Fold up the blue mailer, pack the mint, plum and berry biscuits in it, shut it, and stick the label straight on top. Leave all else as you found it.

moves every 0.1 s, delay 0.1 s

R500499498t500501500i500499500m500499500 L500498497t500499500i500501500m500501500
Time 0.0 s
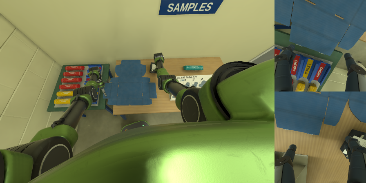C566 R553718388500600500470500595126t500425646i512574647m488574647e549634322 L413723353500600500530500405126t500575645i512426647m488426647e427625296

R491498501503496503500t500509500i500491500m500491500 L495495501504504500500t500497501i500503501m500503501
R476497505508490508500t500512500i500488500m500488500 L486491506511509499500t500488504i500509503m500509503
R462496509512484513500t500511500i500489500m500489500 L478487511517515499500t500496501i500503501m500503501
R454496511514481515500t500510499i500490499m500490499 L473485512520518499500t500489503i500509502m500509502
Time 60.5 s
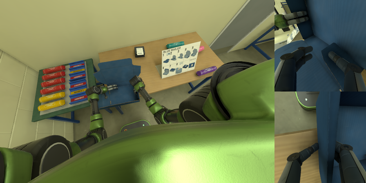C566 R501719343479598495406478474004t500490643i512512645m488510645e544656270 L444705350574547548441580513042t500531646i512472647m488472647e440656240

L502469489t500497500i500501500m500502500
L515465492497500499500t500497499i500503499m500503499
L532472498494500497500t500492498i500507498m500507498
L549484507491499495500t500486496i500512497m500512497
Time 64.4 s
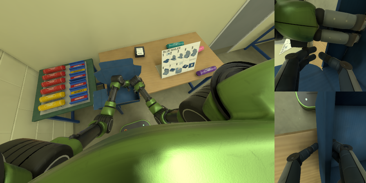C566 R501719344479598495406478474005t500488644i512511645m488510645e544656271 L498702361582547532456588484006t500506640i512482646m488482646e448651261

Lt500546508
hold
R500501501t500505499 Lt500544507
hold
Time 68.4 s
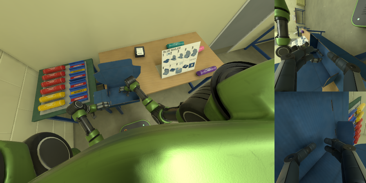C566 R461717343432574503427432503021t500481646i512519646m488518646e539655275 L433694296584545531458589484037t500528645i512474646m488474646e453655219

R500514499 L454548491502502497500
R501510499 L466538500
R500508499 L481522502
Rt500492503 Li500499500
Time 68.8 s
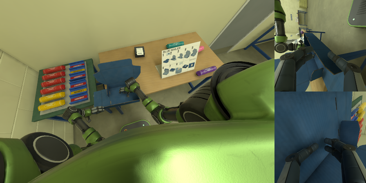C566 R462720343432573503427432503014t500488643i512518646m488518646e539655275 L421707295586542530461591486039t500529645i512473646m488472646e447656227

Rt500490504
Rt500488504
Rt500486505 L500500501
Rt500485505 L498499514500497500500
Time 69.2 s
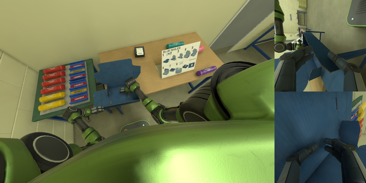C566 R461720343432573503427432503014t500488643i512518646m488518646e539655275 L421707295585543530460591486040t500529645i512472646m488472646e447656227

Rt500484505 L496498532500494500500
Rt500483505 L499497547
Rt500482505 L506497554
Rt500481505 L518497551
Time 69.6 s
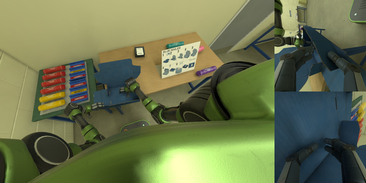C566 R461719344432573503427432503015t500486643i512518646m488518646e539655275 L421707308584542534461591484040t500529645i512472646m488472646e441656232

Rt500480505 L530498545
Rt500479505 L541498534
Rt500478505 L549499522500502500500
Rt500477505 L551498508500507500500
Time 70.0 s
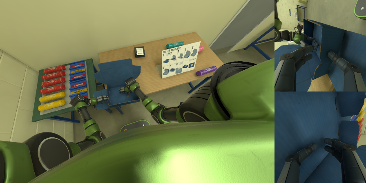C566 R461719343432573503427432503016t500485644i512518646m488518646e539655275 L433706321584543534460590484040t500529645i512472646m488472646e441656234

Rt500476505 L549497496500514500500
Rt500475505 L545496484501518499500
Rt500475505 L541497474500519499500
Rt500474505 L530498476500514499500
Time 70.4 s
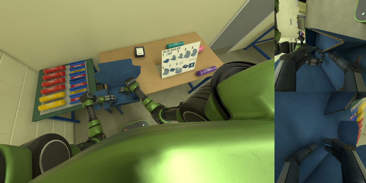C566 R461719344432573503427432503017t500484644i512518646m488518646e539655275 L449705317589543518458590492040t500529645i512472646m488472646e443656231

Rt500474505 L516498486
Rt500473505
Rt500473505 Lt500499500
Rt500472505
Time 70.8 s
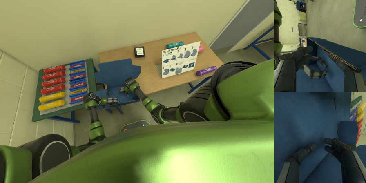C566 R461719344432573503427432503018t500483645i512518646m488518646e539655275 L453705313590542512458591494040t500529645i512472646m488472646e444656229

L499500501
Rt500472505 L490501508500495500500
L478502518500488500500
Rt500472504 L466503523500484500500
Rt500472504 L459503521500483500500
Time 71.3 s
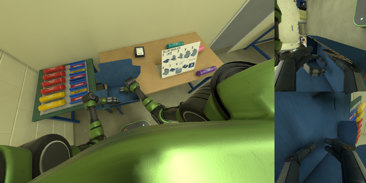C566 R461718344432573503427432502019t500482645i512518646m488518646e539655276 L448705317589542519459591491039t500529645i512472646m488472646e443656232

Rt500471504 L455503513500486500500
L454502506500488501500
L466501502t500501500
Rt500470504 L481500501500496501500
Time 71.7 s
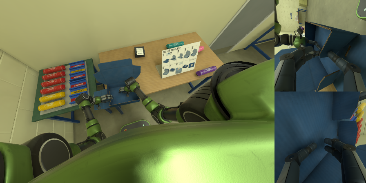C566 R461718344432573503427432503019t500482645i512518646m488518646e539655275 L433706322584542533461591485039t500529645i512472646m488472646e440656235

hold
hold
Rt500469503
hold
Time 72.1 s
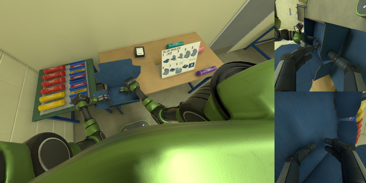C566 R461718344432573503427432502020t500482645i512518646m488518646e539655275 L430706322583542535461591484040t500529645i512472646m488472646e440656235

hold
Rt500469503 L501501501
L501501502
Rt500469503
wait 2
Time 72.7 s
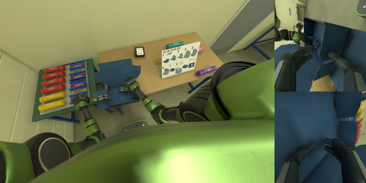C566 R461718344432573503427432502020t500481645i512518646m488518646e539655276 L430706322583542535461591484040t500529645i512472646m488472646e440656236

L482501490493489495500
L465501481486478489500t500501500i500499500m500499500
L462501479481473480500
L474500485481475473500t500502500i500498500m500498500
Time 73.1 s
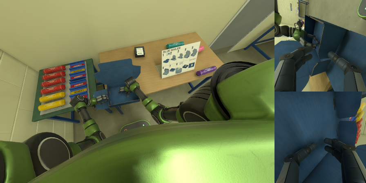C566 R461718344432573503427432502020t500481645i512518646m488518646e539655276 L422706317580539546475591467041t500530645i512472646m488472646e439656235

L488501488483475469500
L495502486485474468500t500502500i500498500m500498500
L501503481487472469500
Rt500469504 L503504477489470470500t500502500i500498500m500498500
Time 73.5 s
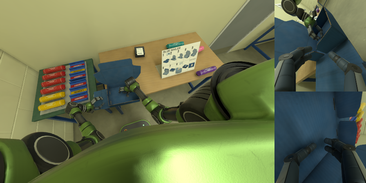C566 R461718344432573503427432503020t500481645i512518646m488518646e539655275 L418707314575522562516585450045t500532645i512470646m488470646e438656234

L505505474491468471500
L506507472493467471500t500502500i500498500m500498500
L506509471495467471500
L505511471496467471500t500502500i500498500m500498500
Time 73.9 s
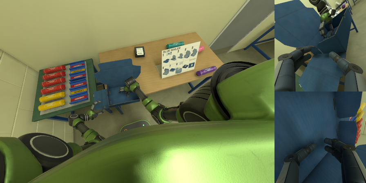C566 R461718344432573504427432502020t500481645i512518646m488518646e539655276 L419708305552507585561566457048t500533645i512468646m488468646e450656227

L504513472497468470500i500498500
L503516473498469469500t500502500i500497500m500497500
L500520476499470468500
L495524480499472466500t500503500i500497500m500497500
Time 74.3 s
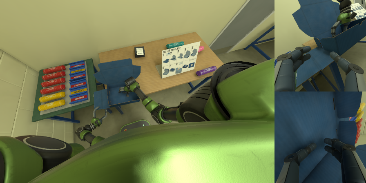C566 R461718344432573504427431502020t500481645i512518646m488518646e539655276 L419712295517498598592537485052t500535645i512466646m488466646e460655226

L487531488499476464500
L482535495499481464500
L484527499499488474500
L491515501499494486500
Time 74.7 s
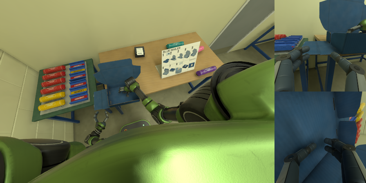C566 R460718344431573503427431502020t500481645i512518646m488518646e539655276 L414723291488498599599496512056t500537645i512464646m488464646e453656229

hold
hold
hold
Rt500470503 L500511512
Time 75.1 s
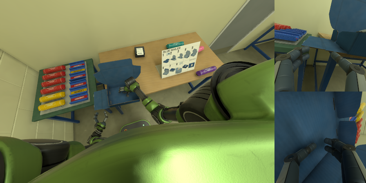C566 R461718344432573504427431502020t500481645i512518646m488518646e539655276 L412725291485499599598488515057t500538645i512464646m488464646e452656229

L499519525
L496518537500500500500
L493509540501500501500
L494495530505501508500
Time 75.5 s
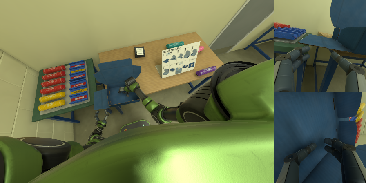C566 R461718344432573504427432502020t500481645i512518646m488518646e539655276 L412730299485499599598488515057t500538645i512464646m488464646e440656231

Rt500470504 L496485517510502515500i500499500m500499500
L498481506513503524500
L499481503513504529500t500501500
L499481503513507532500
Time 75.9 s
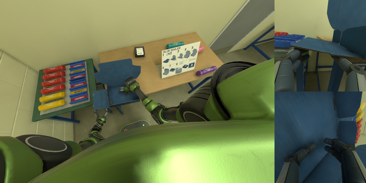C566 R461718344432573504427432502020t500481645i512518646m488518646e539655276 L410725305488485598599506513057t500538645i512463646m488464646e436656233

L500481505514509533500
L500481508515512534500i500499500
L501480513516514533500t500501500i500498501m500498500
L501479519516516533500i500498501
